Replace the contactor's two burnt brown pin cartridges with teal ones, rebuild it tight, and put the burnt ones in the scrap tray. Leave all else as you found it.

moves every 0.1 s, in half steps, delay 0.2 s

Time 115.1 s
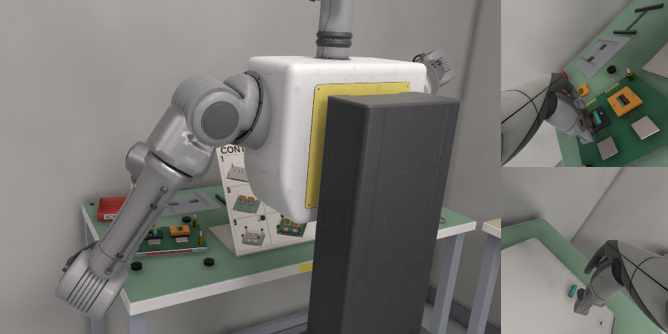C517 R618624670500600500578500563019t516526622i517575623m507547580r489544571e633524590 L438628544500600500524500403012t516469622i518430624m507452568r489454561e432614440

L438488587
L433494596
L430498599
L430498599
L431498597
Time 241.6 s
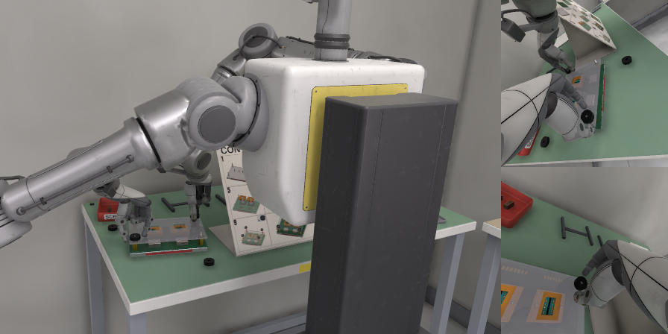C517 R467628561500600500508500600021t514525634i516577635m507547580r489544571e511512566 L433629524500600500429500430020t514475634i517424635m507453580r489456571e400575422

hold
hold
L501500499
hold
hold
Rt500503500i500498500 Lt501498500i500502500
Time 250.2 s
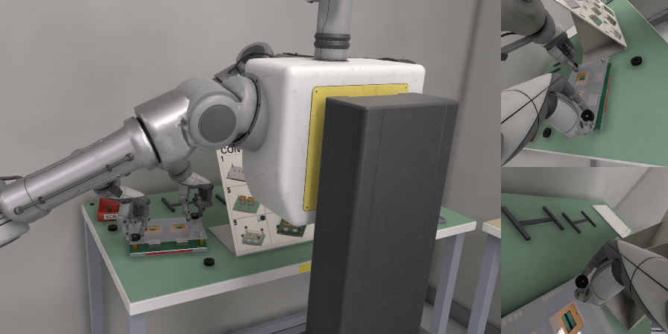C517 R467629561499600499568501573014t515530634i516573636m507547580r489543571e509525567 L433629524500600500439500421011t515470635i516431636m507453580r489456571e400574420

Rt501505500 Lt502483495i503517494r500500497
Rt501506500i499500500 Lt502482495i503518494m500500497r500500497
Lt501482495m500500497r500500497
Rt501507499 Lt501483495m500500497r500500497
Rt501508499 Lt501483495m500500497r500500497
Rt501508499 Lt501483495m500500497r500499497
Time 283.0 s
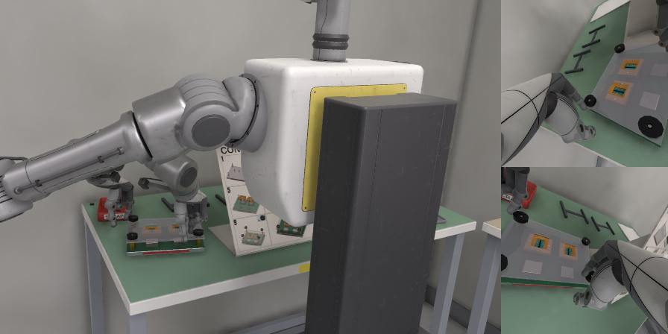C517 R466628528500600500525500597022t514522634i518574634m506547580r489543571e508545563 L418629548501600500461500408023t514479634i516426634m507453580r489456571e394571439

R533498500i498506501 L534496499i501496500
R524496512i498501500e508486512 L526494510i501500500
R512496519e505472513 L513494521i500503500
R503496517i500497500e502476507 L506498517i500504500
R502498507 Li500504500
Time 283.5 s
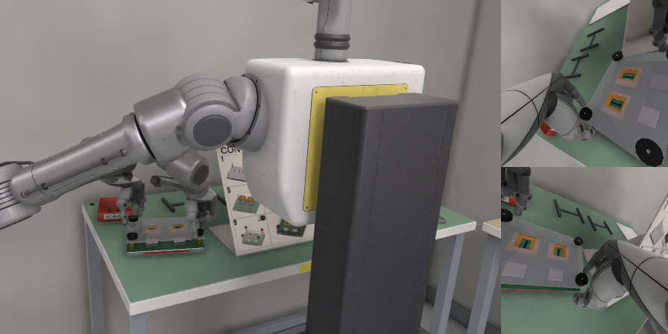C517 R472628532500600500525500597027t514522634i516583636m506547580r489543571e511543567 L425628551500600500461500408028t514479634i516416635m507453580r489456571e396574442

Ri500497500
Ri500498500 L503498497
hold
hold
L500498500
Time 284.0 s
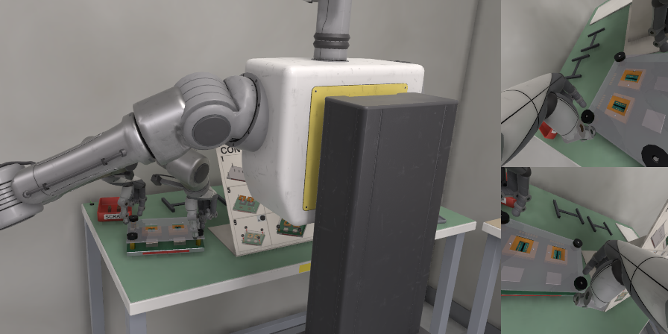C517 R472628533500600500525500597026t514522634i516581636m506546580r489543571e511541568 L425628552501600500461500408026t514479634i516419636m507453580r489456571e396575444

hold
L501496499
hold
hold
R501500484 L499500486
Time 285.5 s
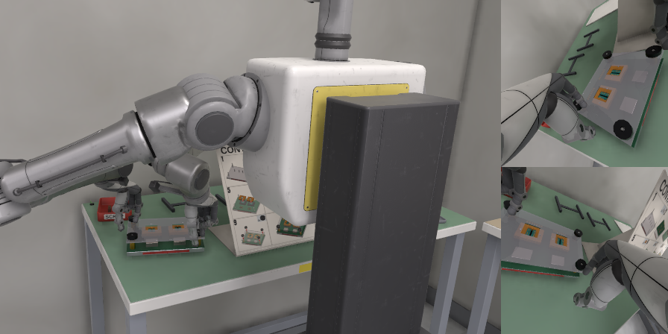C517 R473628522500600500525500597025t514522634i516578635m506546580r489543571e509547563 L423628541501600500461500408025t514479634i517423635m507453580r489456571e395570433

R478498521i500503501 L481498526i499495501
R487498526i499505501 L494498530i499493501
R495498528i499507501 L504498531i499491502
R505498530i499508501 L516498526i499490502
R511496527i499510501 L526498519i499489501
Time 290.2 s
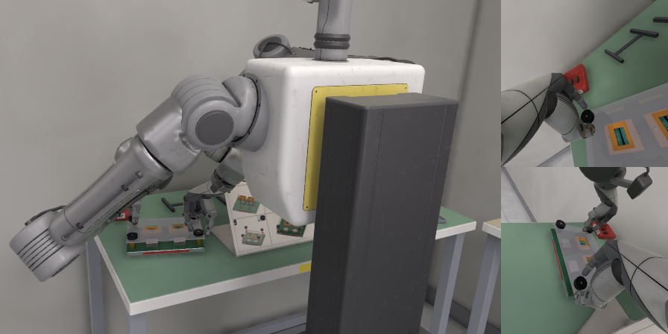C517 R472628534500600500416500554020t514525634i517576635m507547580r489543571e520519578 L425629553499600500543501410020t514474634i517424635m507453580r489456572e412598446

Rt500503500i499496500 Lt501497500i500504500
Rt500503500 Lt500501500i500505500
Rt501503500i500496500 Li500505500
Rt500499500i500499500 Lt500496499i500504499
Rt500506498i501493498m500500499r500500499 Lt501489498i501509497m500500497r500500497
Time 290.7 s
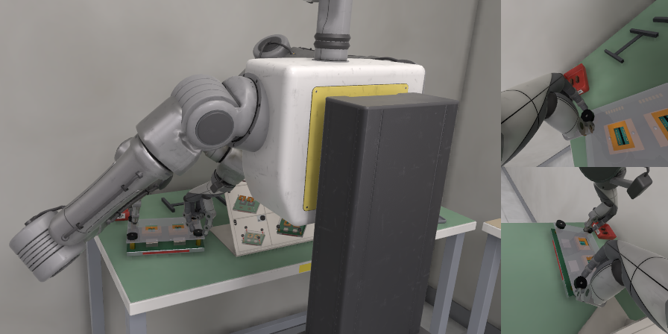C517 R472628534500600500416500554013t515530634i516571635m507547580r489543571e520519578 L425629553499600500543501410013t515471634i517430636m507453580r489456572e412598446

Rt501513497i502487496m500500496r500500497 Lt501487497i502511496
R501500499500508500500t501517495i502484495r500500497 L504498498500508500500t500491498i501508497m500500496r500500497
R501500499500546500500t501516496m500500497r500500497 L504498498500546500500t500493498i500507498m500500497r500500497
R501498499500590500500t501516495m500500497r500500497 L503498500499590499500t500493499m500500497r500500497
R501498499500614500500t501516495m500500497r500500497 L501498499499612499500t500493498i501508498m500500497r500500497
R501500499501618501500t501516495m500500497r500500497 L500496497501618499500t500491498i501510498m500500497r500499497
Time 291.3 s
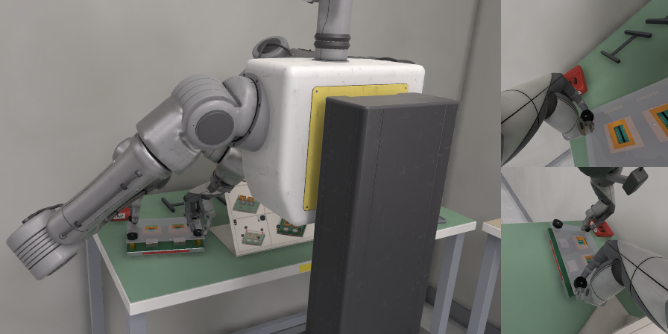C517 R472628534500600500423500564010t515532634i516569635m507547576r489544568e519521577 L425629553499600500531500405011t515469634i516431635m507453576r489456568e409595445

R501500499501618501500t501516495m500500497r500501497 L499498499501618499500t501489497i502511497m500500497r500499497
R503498500501618499500t501516496m500500497r500501497 L497498500499616499500t500488497i502513496m500500497r500499497e461414565
R501500501501618499500t501516496m500500497r500501497e483556471 L499498501499616499500t501486496i503514495m500500497r500499497
R500500500501610499500t501516495m500500497 L501496501498618496500t501485496i503516495m500500497
R501498499500572500500t501517495m500501497r500501498 L501496501498620496500t500484496m500499497r500499498
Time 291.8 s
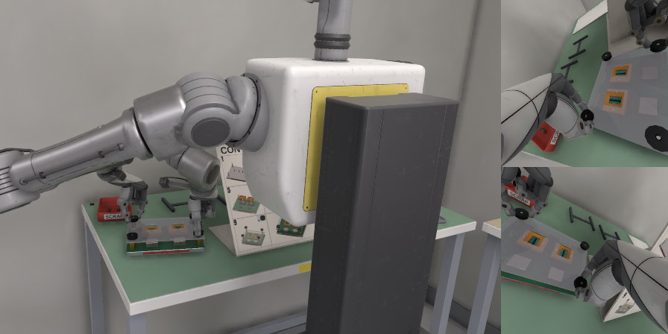C517 R472628534500600500515500599010t516532634i516569635m507547572r489544563e512540569 L425629553498600500435498424010t515469634i517432635m507453572r489455563e393568450

R501498499500530500500t501516495 L503496500499612499500t501485496i502516495r500499499
Rt501515496i503484495r500502499 L504496501497574500500t500486496m500499499
Rt501515496 L503496500497530500500t501486496
Rt501515496 L503496500t500486496
Rt501515496 L503496500t500486496i502517495
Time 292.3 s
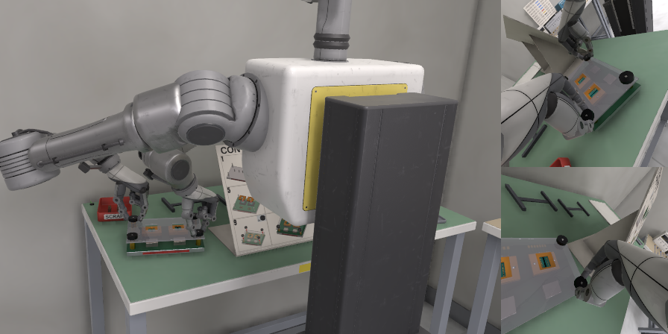C517 R472628533500600500563500578011t516532634i516569635m507548568r489546560e511546566 L425629552500600501400500505010t516468634i517431635m507452568r489454560e395565472

R501500501t501515496 Lt500486496
Rt501515496 Lt500486496
Rt501508498i501492498 Lt500493498i501509497
Rt500501500i500501500 Lt500499500i501500500
Rt500499500 Lt500501500i500499500
Ri500501500
Lt500501500i500499500
Rt500499500i500501500
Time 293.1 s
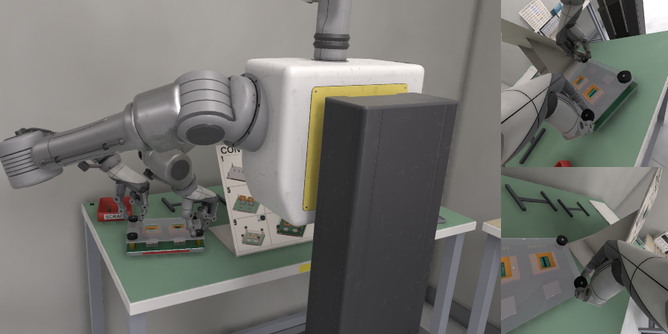C517 R472628533500600500563500578012t515531634i517571635m507548568r489547560e511546566 L425629553500600500400500508012t515469634i517430635m507452568r489454560e395565473

Rt499497500i500504500 Lt499504500i500496500
Rt499496499
Ri500502500m500500501 Lm500500501r500501501
Rt500498500i500501500m500499506r500498505 Lm500501506r500502505
R503498500500476500500m500498508 L504498498500480500500i500499500r500503507
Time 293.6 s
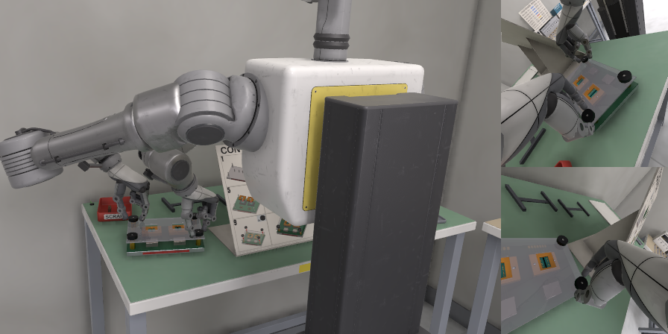C517 R472629534500600500563500578019t515527634i517575635m507548568r489547560e511546566 L425629553500600500400500508019t515473634i516426635m507452568r489454560e395565473

R501498499500430500500m500498508r500499506 L504498498501442501500t500501500m500500506r500502508
R503496497501396501500i499501500m500500506r500499506 L503498497501412501500i500499500m500500506r500501506
R504496496501384501500r500499505 L503496494503400500500m500500506
R504496498500382500500r500499504e518434528 L503498497503398500500m500501504
R504496501500384500500m500500502 L503498500503400500500m500500502
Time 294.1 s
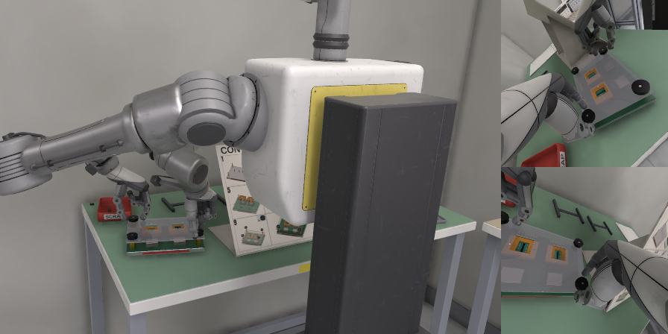C517 R472629533500600500515500599020t514525634i517576635m507546578r489544568e511539567 L425629553499600499406499465020t514474634i516424636m507453577r489457570e393565464

R503496503500384500500 L504498501503400500500r500500501
R501498501500384500500 L504498498503400500500e525562441
R503496500499408501500 L506498497503400500500
R504496498497454500500 L504498498504400501500
R503498500497488500500 L503498500504420501500
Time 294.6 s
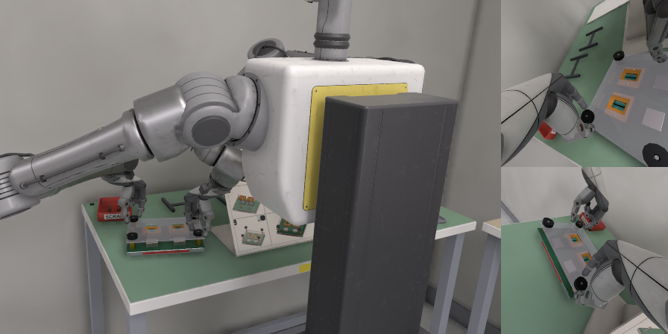C517 R472629534500600501423499564020t514525634i516576635m507547580r489544571e517522574 L425629553500600498468499405020t514475634i516424636m507453580r489457571e394571446

L503498500503456503500
hold
R501498499
hold
hold
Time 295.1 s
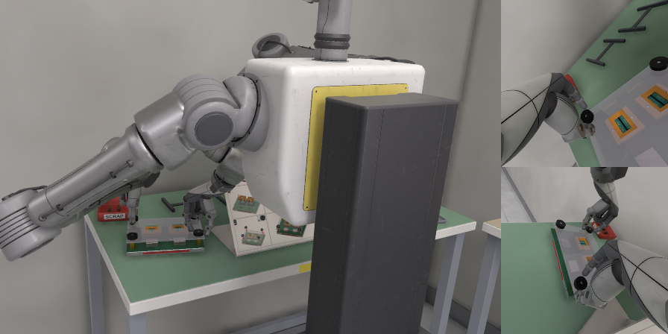C517 R472629534500600500416500554020t514526634i516576635m507547580r489544571e519518577 L425629553500600500513500401020t514475634i516424636m507453580r489457571e403587443

hold
R503498497 L501496499
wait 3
Rt500503500i500497500 Lt501497500i500504500
Rt501504500i500495500 Lt501496500i500505500
Ri500495500 Li500505500
Rt500503500i500495500 Lt501497501i500505500
Rt500503500i500495500 Lt500497501i500505500
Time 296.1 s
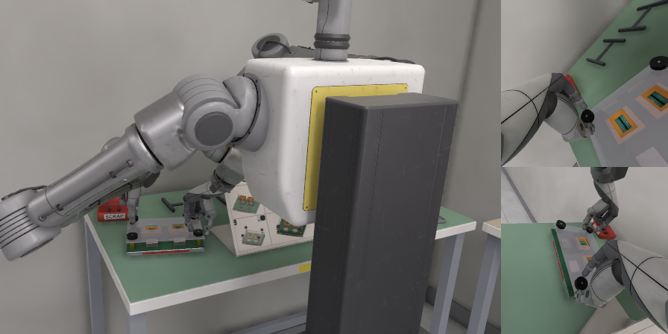C517 R472628533500600500416500554016t515528634i516574635m507547580r489544571e519518577 L425629552499600500513500401016t515472634i517427636m507453580r489457571e403587443

Ri500495500 Lt500496500i500506500
Rt500499500i500498499 Lt500499499i500503499
Rt500506499i501493498m500500499r500500499 Lt501493498i501508498r500499499
Rt501512497i502487496m500500497r500500497 Lt501486496i502514495m500500497r500500497
Rt501517495i503483494m500500496 Lt502482495i503519494r500500497
R503498500500522500500t501516495i503484495r500500497 L504498498500522500500t502482495m500500496r500500497
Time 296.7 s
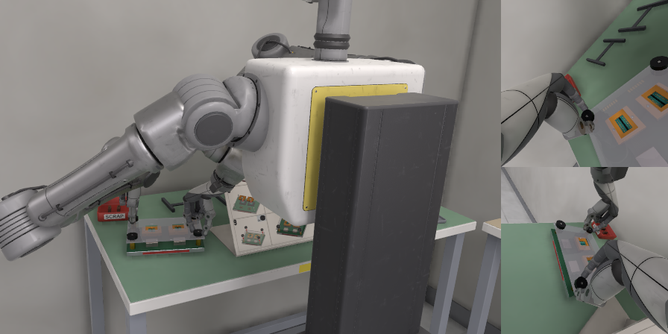C517 R472628533500600500416500554011t515531634i516569635m507547580r489544571e519518577 L425629553499600500513500401011t515469634i516431636m507453580r489456571e403587443

R501498499500560500500t501516496i503483495m500500497r500500497 L504498498500560500500t501483495m500500497r500500497
R501498499501592501500t501516496m500500497r500500497 L503498497500588500500t501483495m500500497r500500497
R503498497501604501500t501517495m500500497r500500497 L503498497499598499500t501483495m500500497r500500497e452402531
R503500497500606500500t501518495i501484495m500500497r500501497 L500498497499600499500t501483495m500500497r500499497
R504500498500606500500t502517495m500500497r500501497 L501496499499600499500t501484495m500500497r500499497
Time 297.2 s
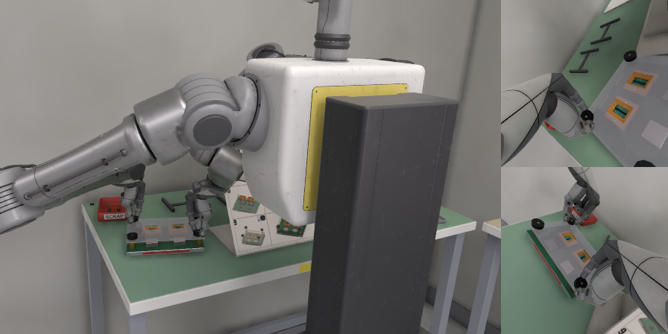C517 R472628534500600500448500586010t515531634i518568635m507547574r489544566e516524574 L425629552499600500469500405010t516468634i516431636m507453574r489457566e397576443

R508500500501606499500t501515495m500500497r500501497 L503496500499600499500t501484496m500500497r500499497e491468577
R511500500501604499500t501515496m500500497 L506496500499602499500t501484496m500500497
R511500497501582499500t501515496m500501497r500501498 L508496497499602499500t500488497i503517495m500500497r500499498
R511498494501544499500t501511497 L507496496497602500500t500491497i503515495m500499498
Rt501512496i502487495m500501499r500501499 L504496496497578500500t498497499i501509497r500498499
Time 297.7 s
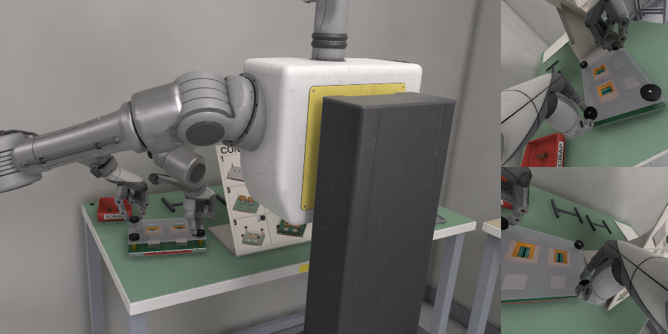C517 R471628534499600500537501593002t516537633i518564635m507547570r489545561e511540568 L424629553499600501407500464005t516464633i517433635m507452570r489455561e392563459

Rt500507498m500501499 L503494497497540500500t499496499i501507498
R505500494t499506498 L501496496499512501500t500495499i501506498
Rt500506498 Lt500493498i502509497
Rt500506498i501492497 L500498497t500493498i502510497
Rt500506498 Lt500494498
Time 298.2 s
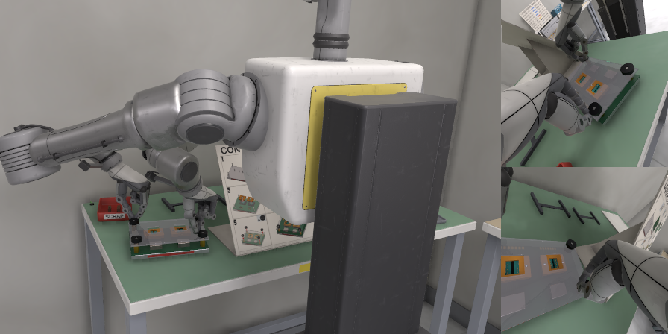C517 R472628534500600501547500588000t518544631i519557632m507549567r489546560e511544567 L425629553500600501400500508000t518455631i518441633m508452568r489453560e394563473

Rt500506498 Lt500494498i502511496
R504498498500500500500t500507498i501492497 L503498497500500500500t500494498i502512496
Rt500507498 L503498497
Rt500507498i501492497 Li501509496
Rt500508497i501492497 Lt501497498
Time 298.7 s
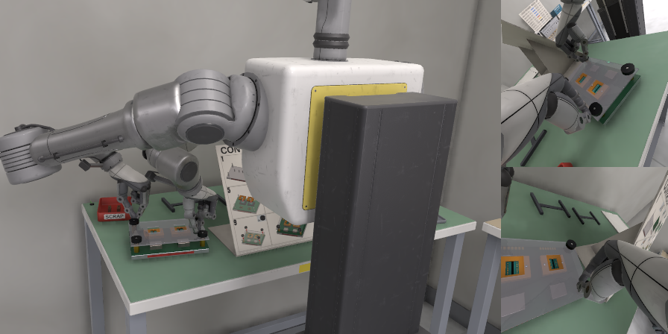C517 R472628534500600501547500588000t518544631i518556632m507549567r489546560e511544567 L426628553501600500400500509000t519451630i519444633m508451568r489453560e394563473

Rt500508497 Lt501497498
Rt500508497i502491497
R505502494t499494503i499507503m499498513r500497511 L497500494500498503500
R505504494t499497503i499504503 L494502495t501496499i502509497
R505504494499498499500i499502502 Lt501495499
Rt500500501i500499501m500501503 Li502511496
Rt500502501i500497500
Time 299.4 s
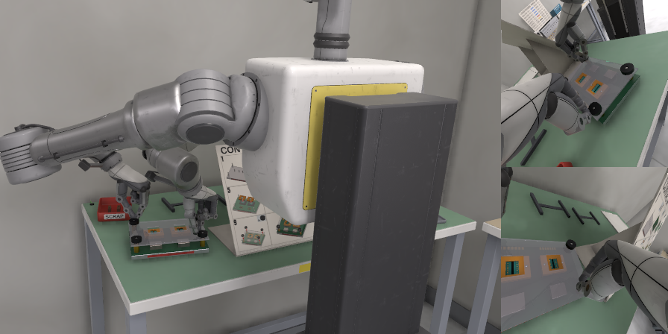C517 R472628534500600501547499588000t517543633i518558635m506546579r489543570e511544567 L425628553500600501400500508000t519452630i518443634m507451568r489453560e394563473

Ri500497500 Li502512495
R504498498500500500500t500502501 L504498498500500500500t499495499i502513495
Rt500504498i500494498m500500499 Lt499495499
Rt501512495i502486495m500500497r500501497 L501498499t499494498
Rt502518493i504480493m500500496r500500497 L500498497t500493497i502512495
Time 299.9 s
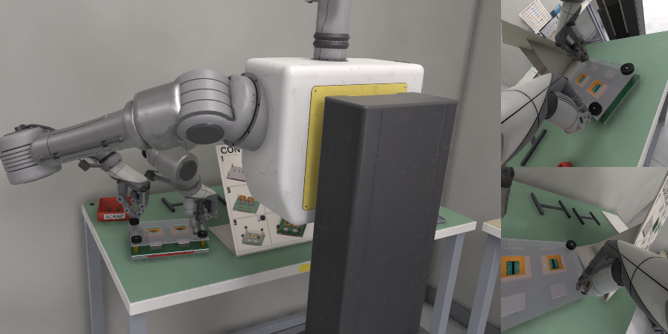C517 R471627534500600500547500588000t517544635i518558636m507547580r489543571e511543567 L425628553500600500400500508000t519452631i518443634m508451568r489453560e394563473

R503498500t502517494r500500497 L504498498500500500500t500493497
R504498498500500500500t501515494m500500497r500500497 L504498498t500493497i502513495
Rt503514494i503484493m500500497r500500497 Li502511495
Rt502511495i502488495m500500497r500500497 Lt501494497
Rt503513494i503486494m500500497r500501497
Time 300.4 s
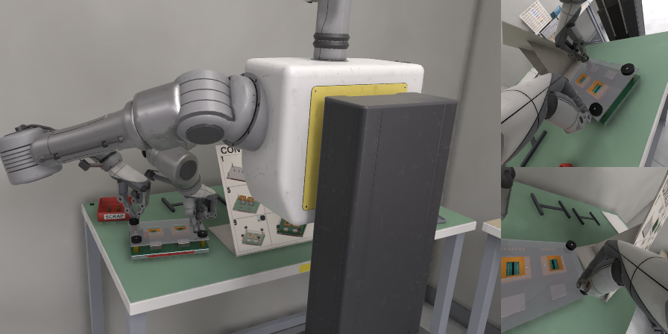C517 R471627534500600500547500588000t518546634i518554635m507547575r489544567e511543567 L426628553501600500400501509000t518453631i518444634m507451568r489453560e395563474

R503498500m500500497r500501497 L504498498500500500500t501494497i502510496
Rt503512494i503487494m500500497r500501497
Rm500500497r500501498 Lt501494496i502509496
Rt502510494i498489494m500501497r500501498
R504500498i496491495r500501499 L501498499t501495497i502508496
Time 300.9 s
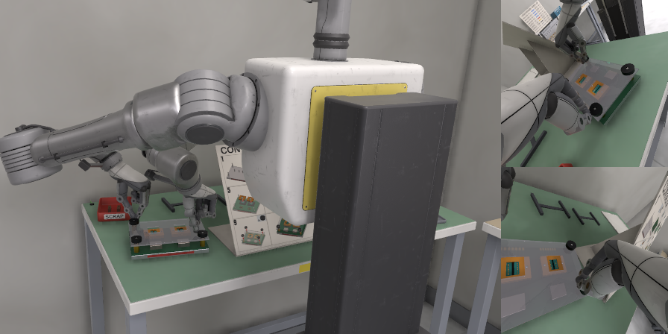C517 R471627534500600500547500588000t518547632i525553635m507547571r489545562e511543567 L426628553501600500400501509000t518454631i518443634m507451568r489453560e395563474

R507504496t500500497i494498498m500500502r500500502 L498500496500498503500t500502499i501500499m499500502r500501502
R508506494t497484501i494512502m500499507r500499506 L496500493t497516502i498485502m500503505r500503507
R508506494t495472502i494527503m500499510 L496500493500498503500t495525503i497475503m499501510r500502507
Rt495472502i496527502m500500507r500499506 Li497475503m500501508r500501506
Rt497480501i498517500m500500505r500499505 Li498483501r500501505
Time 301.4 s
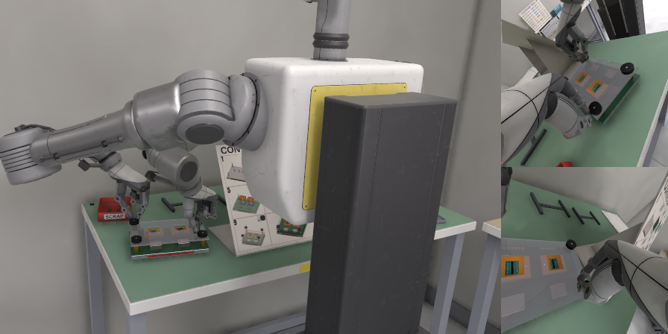C517 R472628534500600500547500588000t518544630i522557635m507547571r489545563e511543567 L425629553500600500400500508000t517459630i519440634m507452570r489455563e395563473

Rt499495501i498504499r500499504 Lt500503501i500495500m500500502r500501504
Rt500502501 Li500501500m500500502
Rt501505500i499498499 L503498500t500498501i500504500
Rt501504500 Li500504499
Ri500498499
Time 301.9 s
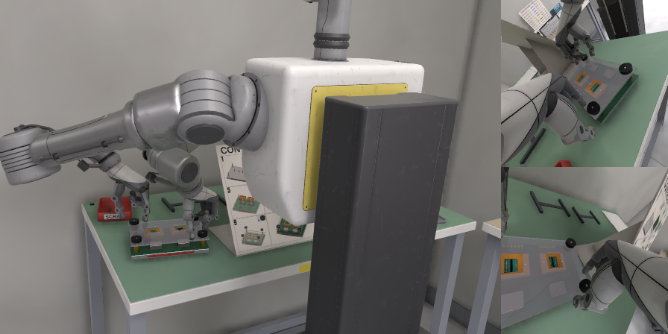C517 R472629533500600500547500588030t513518633i517582637m507547580r489544571e511544567 L424629552500600500400500508028t514479634i516416637m507453580r489457571e394563473

R503496497t500502501 Lt500499500i500502499
hold
L503496500i500501500
R503498500t500501500i499499500 Li500501500
hold
Rt500501500 L503498497
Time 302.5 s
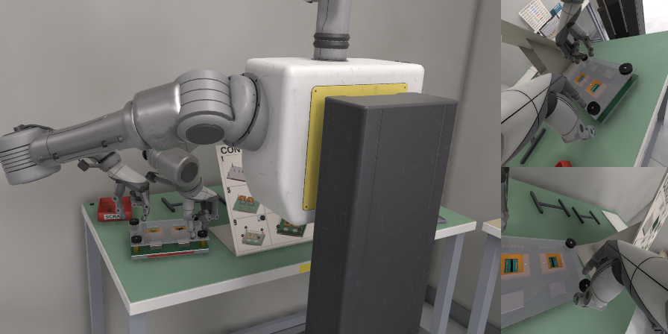C517 R472628533500600500547500588025t514522634i517579636m507547580r489544571e511544567 L425628552500600500400500508024t514478634i516420636m507453580r489457571e394563473

R506498497 L504498493t500499500i500501500
R510500495 L507498487
R513500495 L508498483i500501500
R514500494 L511500480
R513500495 L509500481
R510500495500492500500 L507500484500492500500
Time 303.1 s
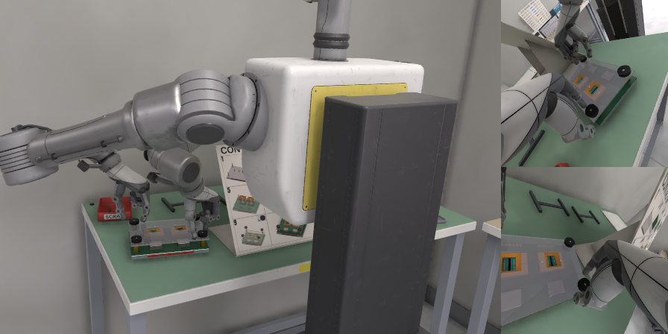C517 R473628533500600500547500588024t514523634i516579636m507547580r489544571e511544567 L425628551499600500400499508023t514477634i516421636m507453580r489457571e394563471

R507500498499452501500e492448500 L503500491500452500500
R504498498500410500500 L503498497500410500500
R504496498500388500500e508430518 L501498496500388500500
R503496497500392500500 L503498497503390500500
R504496501500430500500 L506496500504428498500
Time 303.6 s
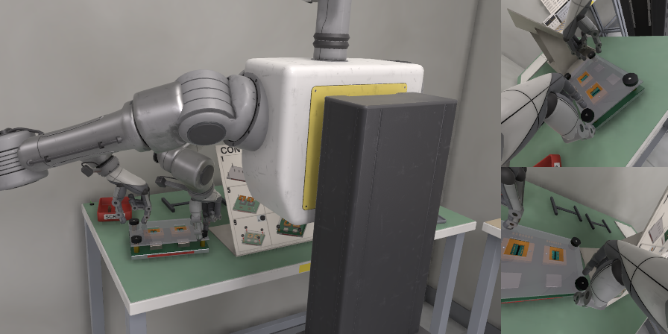C517 R475629532500600500516500599024t514523634i516579636m507547580r489544571e510536567 L426629548499600500403499476023t514477634i516421636m507453580r489457571e392563460

R504496501500472500500
hold
hold
hold
hold
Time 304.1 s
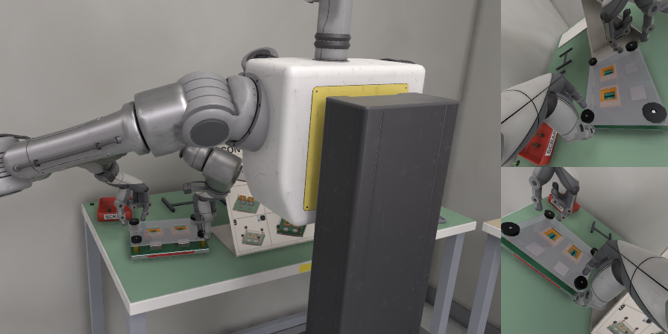C517 R475629532500600500465500594024t514523634i516579636m507547580r489544571e512527570 L426629547500600500427500431023t514477634i516421636m507453580r489457571e391563448

hold
L504498498
hold
hold
hold
Rt500503500i500496500 L504498501t501497500i500504500
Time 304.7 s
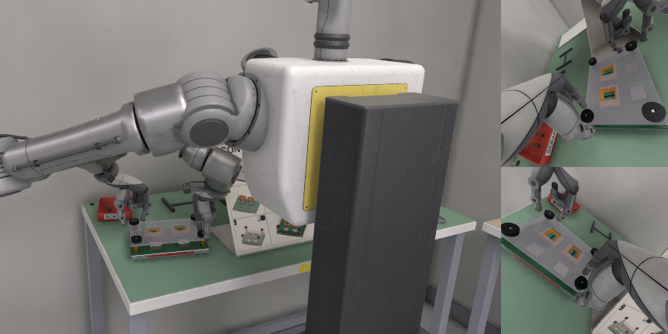C517 R475629532500600500465500594024t514523634i516579636m507547580r489544571e512528570 L426629547500600500427500431023t514477634i516421636m507453580r489457571e391563447

R501500501t501505500i500494500 Lt501496500i500506500
Ri500494500 L504498501t501496500i500506500
Rt501504500i500494500 Lt501496500i500506500
Rt501504500i500494500 Lt501496500i500506500
Ri500494500 Li500506500
Rt500500499i500498500 Lt501496500i500502499
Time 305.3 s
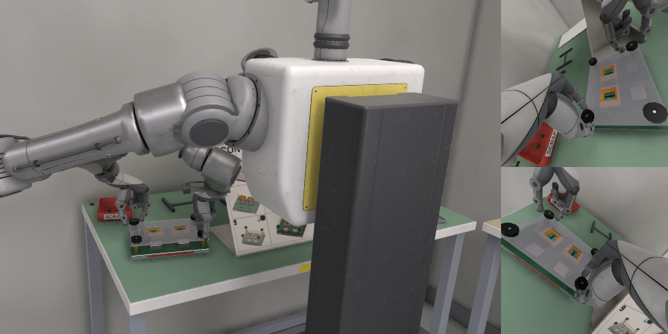C517 R475629532500600500465500594016t515528634i516573636m507547580r489544571e512528570 L426629548500600500427500431015t515472634i517428636m507453580r489457571e391563448

Rt500506499i501492498m500500499 Lt500497499i500506498
Rt501513497i502486496m500500497r500500497 Lt501491498i502512497m500500498r500500498
Rt502518496i503482494m500500496 Lt501485496i503518495m500500496r500500497
Rt501517495r500500497 Lt501484495i503518494r500500497
R503498497500508500500t502518495i503481494m500500497r500500497 L501498499499506501500t501483495i502519494m500500497r500500497
R501498499500546500500t501518495m500500497r500500497 L501498499499544501500t501483495m500500497r500500497
